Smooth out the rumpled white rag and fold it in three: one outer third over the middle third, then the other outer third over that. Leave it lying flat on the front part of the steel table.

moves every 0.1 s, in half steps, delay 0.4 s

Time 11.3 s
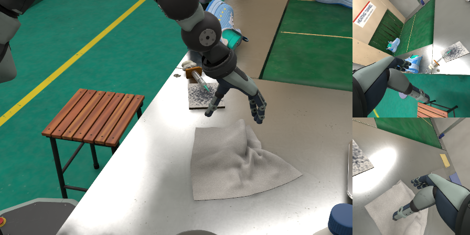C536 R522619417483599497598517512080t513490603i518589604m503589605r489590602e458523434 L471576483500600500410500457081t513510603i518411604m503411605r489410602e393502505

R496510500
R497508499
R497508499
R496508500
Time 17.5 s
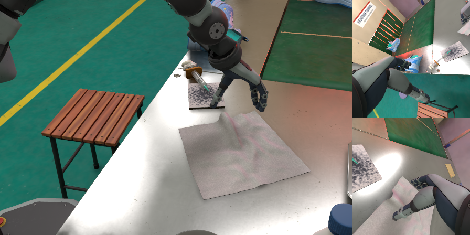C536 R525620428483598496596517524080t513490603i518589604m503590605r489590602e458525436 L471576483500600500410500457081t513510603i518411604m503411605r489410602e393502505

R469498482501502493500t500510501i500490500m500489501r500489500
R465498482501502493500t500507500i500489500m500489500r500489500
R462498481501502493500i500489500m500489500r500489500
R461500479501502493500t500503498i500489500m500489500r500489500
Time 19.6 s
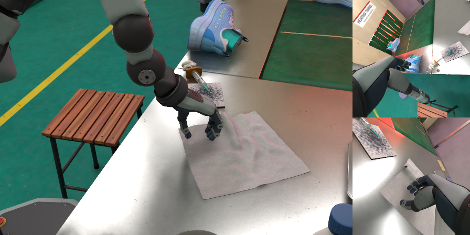C536 R505629415500600500598500521030t513518604i518560605m504560605r490561602e458522433 L471576483500600500410500457081t513510603i518411604m503411605r489410602e393503505

R500508500
R498508501
R496506502
R496504500
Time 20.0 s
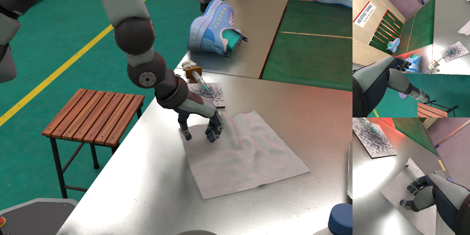C536 R505630415500600500598500521030t513518604i518560605m504560605r490561602e459524433 L471576483500600500410500457081t513510603i518411604m503411605r489410602e393503505

R498498501
hold
hold
hold
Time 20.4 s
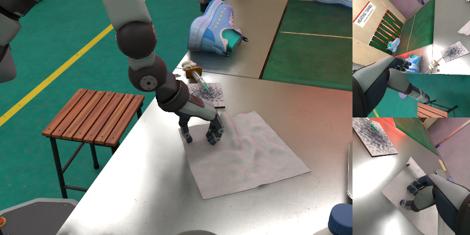C536 R505632415500600500598500521030t513518604i518560605m504560605r490561602e460525433 L471576483500600500410500457081t513510603i518411604m503411605r489410602e393502505

R496498500
hold
hold
R498500501
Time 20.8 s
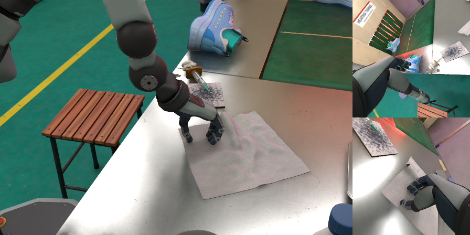C536 R505632415500600500598500521030t513518604i518560605m504560605r490561602e460525433 L471576483500600500410500457081t513510603i518411604m503411605r489410602e393503505

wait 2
R496502500
R493502499
R490500497500498500500m500501500
R488500496500496500500
R485500495500496500500m499501500
R483500496500496500500
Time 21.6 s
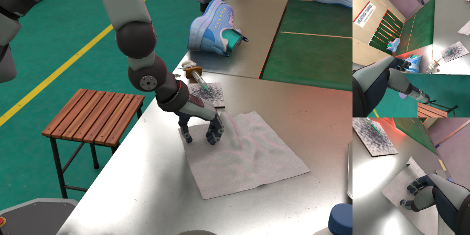C536 R505632415500600500598500521030t513518604i518560605m504560605r490561602e460525433 L471576483500600500410500457081t513510603i518411604m503411605r489410602e393503505

R483500496500496500500
R481500497500494500500t500500501
R481500495500494500500
R481500495500494500500
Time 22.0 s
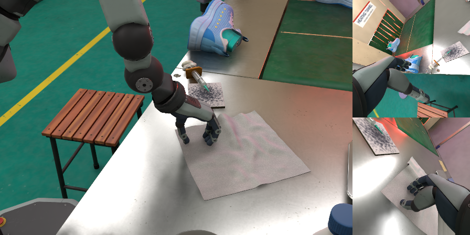C536 R503632415500600500597500523030t513518604i518561605m503561605r490561602e461524431 L471576483500600500410500457081t513510603i518411604m503411605r489410602e393503505

R482500494500494500500m501499500
R482502494t499498500
R483500496500496500500
R483500496500496500500t499497500
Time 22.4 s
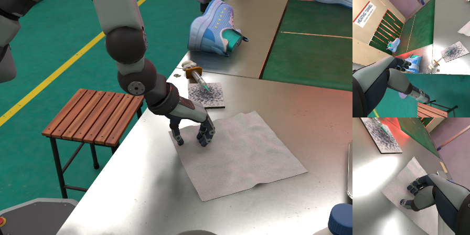C536 R500632414500600500596500526029t513519605i518561605m503561605r490561602e461523428 L471576483500600500410500457081t513510603i518411604m503411605r489410602e393503505

R486500497499496498500t500497500
R488500498499496498500
R493500499t500497500
R496500500
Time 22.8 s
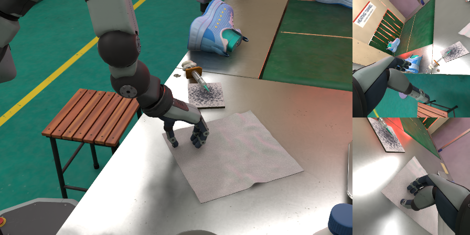C536 R497632413500600500596500530028t512520605i518561605m504560605r490561602e461522425 L471576483500600500410500457081t513510603i518411604m503411605r489410602e393503505

hold
hold
R499486498
R500476496
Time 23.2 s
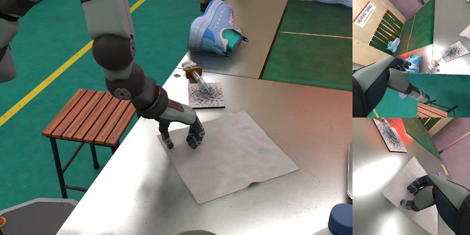C536 R495632412501600499595500532029t512518604i518561605m504560605r490561602e462522423 L471576483500600500410500457081t513510603i518411604m503411605r489410602e393503505

R503476490t501500500
R507482484500498500500t501501500
R513486469t500502500
R519488456503498501500
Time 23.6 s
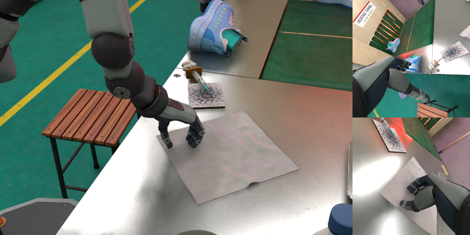C536 R495630411501600499595500532031t512516604i518561605m504560605r490561602e461521422 L471576483500600500410500457081t513510603i518411604m503411605r489410602e393503505

R519490447503498501500t500501500
R520492442500496500500
R521496442
R522500443500498500500
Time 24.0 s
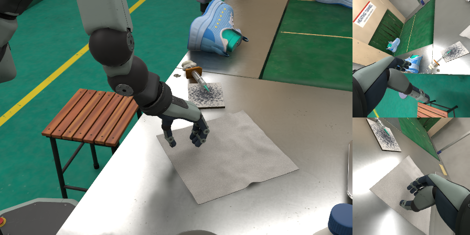C536 R497627406500600500594500533030t513517604i518561605m504560605r490561602e460519419 L471576483500600500410500457081t513510603i518411604m503411605r489410602e393503505

R520504444
R517506447
R514508460500498500500
R508510473
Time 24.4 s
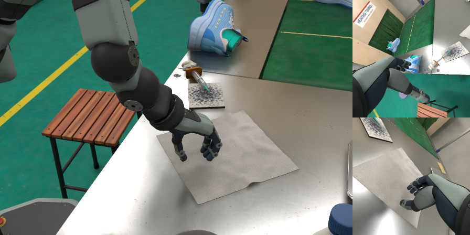C536 R503626394500600500594500535030t512518604i518561605m504560605r490561602e461519407 L471576483500600500410500457081t513510603i518411604m503411605r489410602e393503505

R504514483
R503516492
R501510497
hold
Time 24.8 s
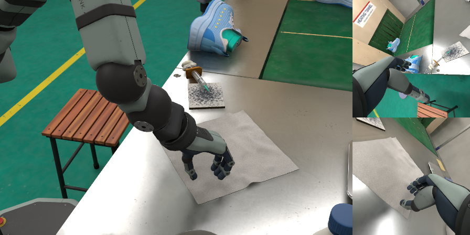C536 R507628384499600501593500536030t512518604i518561605m504560605r490561602e464523398 L471576483500600500410500457081t513510603i518411604m503411605r489410602e393503505

hold
hold
R497500499
R497504499
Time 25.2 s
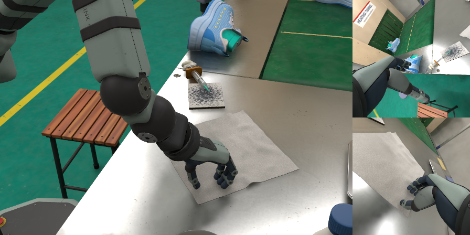C536 R508631382499600501593500536030t512518604i518561605m504560605r490561602e466526395 L471576483500600500410500457081t513510603i518411604m503411605r489410602e393502505

R497506499
R497506499
R498508501
R496498502
hold
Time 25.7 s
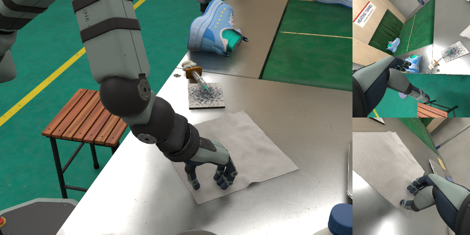C536 R507631382499600501593500536030t512518604i518561605m504560605r490561602e466526395 L471576483500600500410500457081t513510603i518411604m503411605r489410602e393502505

hold
R498498501
hold
hold
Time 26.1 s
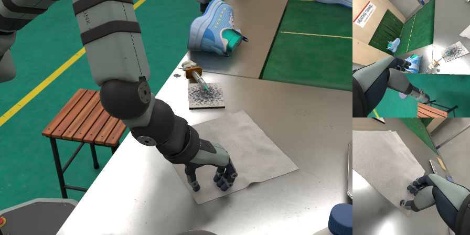C536 R507632382500600500593500536030t512518604i518560605m504560605r490561602e466527395 L471576483500600500410500457081t513510603i518411604m503411605r489410602e393502505

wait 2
R498500501
hold
R496502502
R496502500
R493500499500502500500
R490500496m500501500
R487500495499502498500
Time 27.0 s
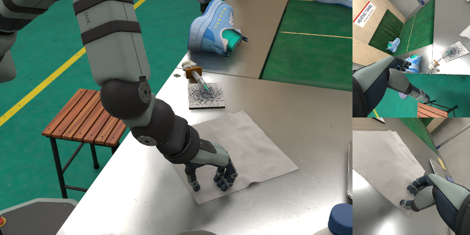C536 R507632382500600501593500536029t513518604i518560605m504560605r490561602e466527395 L471576483500600500410500457081t513510603i518411604m503411605r489410602e393502505

R487500495499504498500
R489500494
R490500496
R492500497500502500500
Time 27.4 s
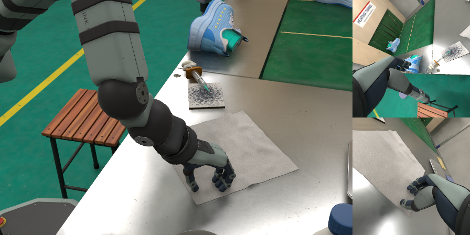C536 R506632381500600501594500535029t513518604i518560605m504561605r490561602e466526394 L471576483500600500410500457081t513510603i518411604m503411605r489410602e393503505

hold
hold
Rt500498500
hold
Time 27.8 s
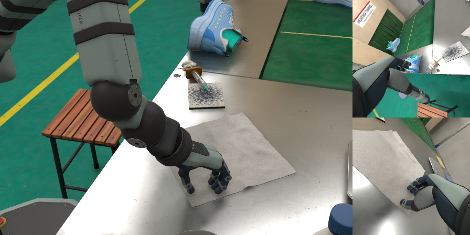C536 R505632380500600500594500534029t513519604i518561605m504561605r490561602e465526394 L471576483500600500410500457081t513510603i518411604m503411605r489410602e393503505

R498496501
R496490502
R494482502
R493480509t500501500
R489482520499498498500
R483486533
R478490541499498498500
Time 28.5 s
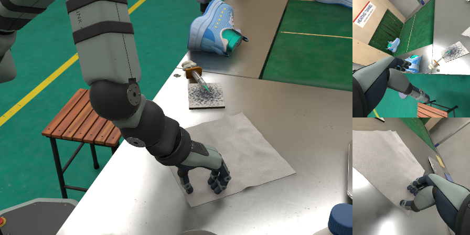C536 R504631380500600500594500533031t512517604i518561605m504561605r490561602e465525394 L471576483500600500410500457081t513510603i518411604m503411605r489410602e393503505

R473496546499498498500
R473498546501498497500
R477502540
R481506534
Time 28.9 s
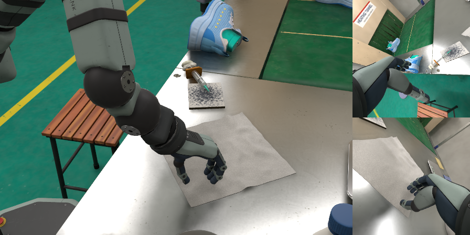C536 R502628384501600500594499534030t513518604i518561605m504561605r490561602e463522397 L471576483500600500410500457081t513510603i518411604m503411605r489410602e393502505

R486510525
R490512517
hold
R497502503
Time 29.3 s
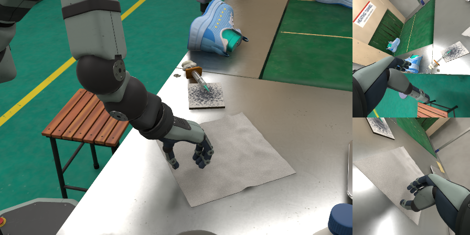C536 R498628393502600500594498535030t513518604i518561605m504561605r490561602e462520402 L471576483500600500410500457081t513510603i518411604m503411605r489410602e393503505

hold
hold
Rt500501500i500499500m500499500r500499500
R496500500t500503500
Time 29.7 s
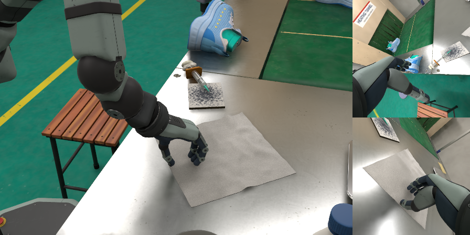C536 R496630397502600500594498535030t513518604i518561605m504561605r490561602e463521404 L471576483500600500410500457081t513510603i518411604m503411605r489410602e393503505

R494502500t501512498i500494499m500497500r500499500
R496504500t500501500i500499500m499500500
R496504502t501509498i500494499m500497499
Rt499495501i500502501m500500501
R497502503m500500501
R497506503
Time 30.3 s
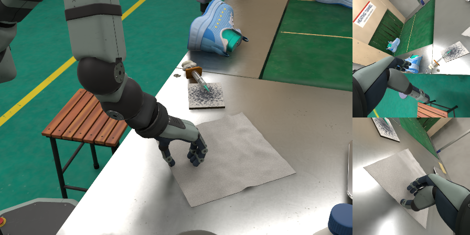C536 R495631397502600500594498535025t513521604i518559605m504560605r490560602e463521404 L471576483500600500410500457081t513510603i518411604m503411605r489410602e393503505

R498506501
R498498501
R497498499t500497501
hold
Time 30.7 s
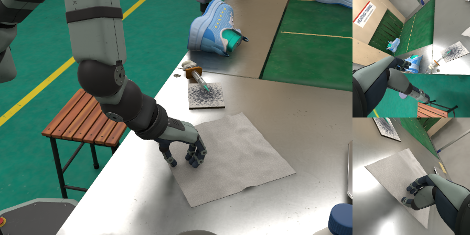C536 R495632397502600500594498535022t513523604i518558605m503559606r490560602e464522404 L471576483500600500410500457081t513510603i518411604m503411605r489410602e393503505

hold
Rt500498500
hold
hold
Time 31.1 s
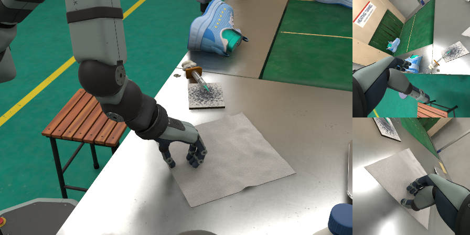C536 R495632397502600500594498535025t512521604i518559606m503559606r490560602e464522404 L471576483500600500410500457081t513510603i518411604m503411605r489410602e393503505

hold
R496502502
Rt501498500
hold
R498502501t501498500
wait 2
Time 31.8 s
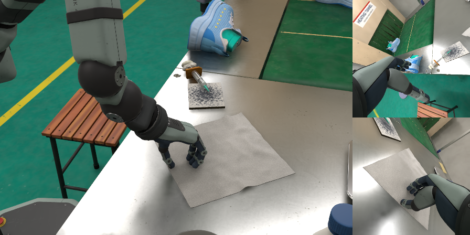C536 R495632397502600500594498535026t512520604i518559606m503559606r490560602e464522403 L471576483500600500410500457081t513510603i518411604m503411605r489410602e393503505

Rt501499501i500497500m500498500r500498500
Rt500504501i500494500m500494500r500495500
Ri500494500r500495500
Rt500505500i500494500m500494500r500495500
Rt501506500i500494500m500494500r500495500
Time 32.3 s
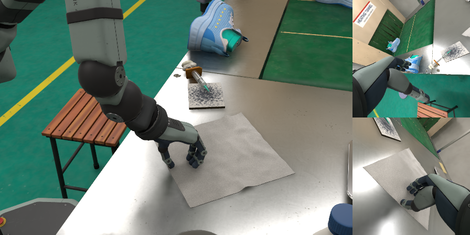C536 R495632397502600500594498535027t512519604i518559606m503559606r490560602e464522403 L471576483500600500410500457081t513510603i518411604m503411605r489410602e393503505

Rt501506500i500494500m500494500r500495500
Rt501506500i500493500m500494500r500495500
Rt500506499i500493499m500494499r500495500
Rt500506500i500493499m500494500r500495500
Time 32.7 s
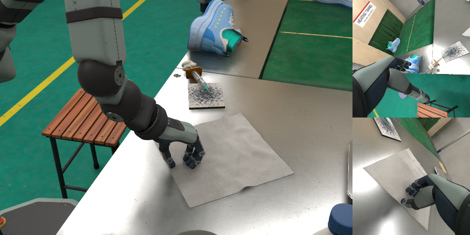C536 R495632397502600500594498535017t512523605i518552606m503552606r490554602e464522404 L471576483500600500410500457081t513510603i518411604m503411605r489410602e393503505

Rt500506499i500493498m500494499r500495500
Rt500505500m500495500r500494500
Rt500506500m500495500r500494500
Rt500504499i499498500m500499500r500494500
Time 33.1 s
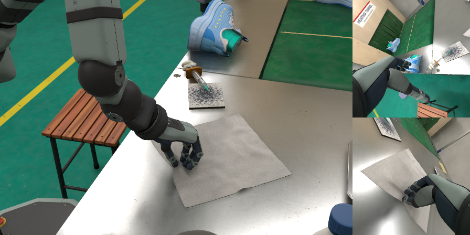C536 R495632397502600500594498535003t512529605i518544606m503545605r490548602e464522404 L471576483500600500410500457081t513510603i518411604m503411605r489410602e393503505

Rt501509497i499495498m501497498
Rt501514495i499491497m501496498
hold
hold
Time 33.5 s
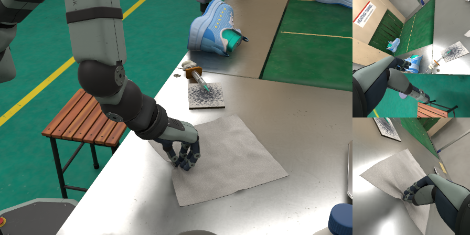C536 R495632397502600500594498535000t512531606i518542605m503540606r489541603e464522404 L471576483500600500410500457081t513510603i518411604m503411605r489410602e393503505

R497492499
R499486498m500496498
R500484500500500500500
R499484503499500503500
R501484502498500505500
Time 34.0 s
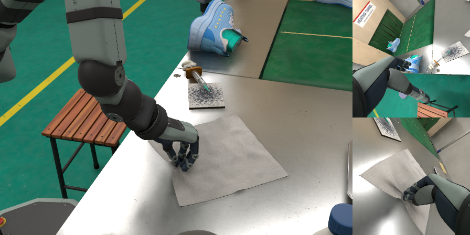C536 R495632397502600500594498535000t512532605i518541605m504540606r490538603e464522404 L471576483500600500410500457081t513510603i518411604m503411605r489410602e393503505

R505484502496500506500
R506486504496500506500
R507486506499500507500
hold
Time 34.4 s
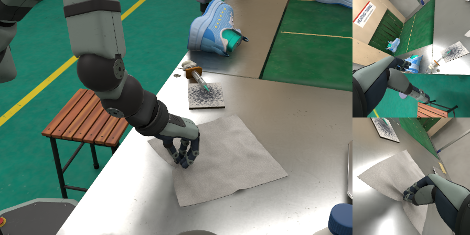C536 R495629397501600500594499535000t512532605i519541605m503540606r490538603e462520405 L471576483500600500410500457081t513510603i518411604m503411605r489410602e393503505

R500496500
hold
R498498501
hold
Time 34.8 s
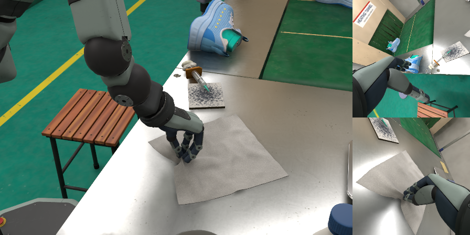C536 R497626398496600498594505535000t512532605i519541605m503540606r490538603e460518411 L471576483500600500410500457081t513510603i518411604m503411605r489410602e393503505

hold
R502496504499500503500
R507494506498500505500
R511492506497500508500
R514492507496500510500
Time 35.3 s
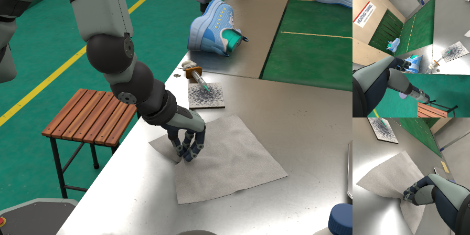C536 R497626398495600498594505535000t512532605i519541605m503540606r490538603e460518411 L471576483500600500410500457081t513510603i518411604m503411605r489410602e393503505

R516492508495500513500
R518494508495500513500
R521498509495500515500
R522498511493500516500
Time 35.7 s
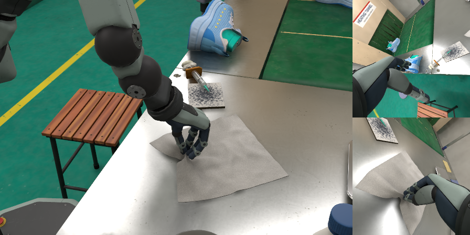C536 R499625399491599496593510535000t512532605i519541605m503540606r490538603e459517414 L471576483500600500410500457081t513510603i518411604m503411605r489410602e393503505

R524500512493500516500
R526502511493500516500
R529504512493500516500
R529506514493500514500
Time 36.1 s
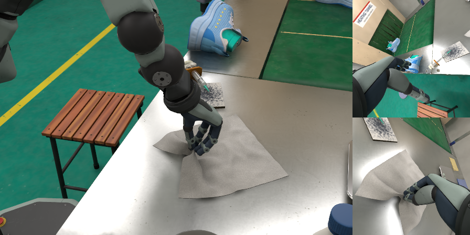C536 R504624400480598493591522534000t512532605i519541605m503540606r490538603e460519419 L471576483500600500410500457081t513510603i518411604m503411605r489410602e393503505

R524508512495500513500
R520510511496500510500
R516510508497500508500
R514510507499500507500
